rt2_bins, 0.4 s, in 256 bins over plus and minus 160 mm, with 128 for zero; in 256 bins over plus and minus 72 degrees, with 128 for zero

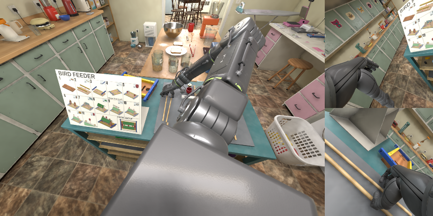R 319 -529 11, 0 0 -100, 93 37 0, 15, tips 13 20 89, 14 58 90, 5 36 61, -8 34 54, -18 33 49. L 532 171 192, 25 -6 -97, -93 25 -26, 81, tips 13 10 103, 18 -89 104, 3 -90 105, -11 -90 102, -24 -88 86. Base. Head -60 52. Camera 90 -66 556, 31 -53 -79, -87 -50 0

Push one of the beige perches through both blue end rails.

0 130 128 128 128 128 128 239 128 131 129 128 126 129 128 128 128 128 128 129 128 128 127 128 128 128 128 128 128 0 128 128 128 128 128 128 128 128 128 128 128 128 128 128 128 128 128 128 128 128
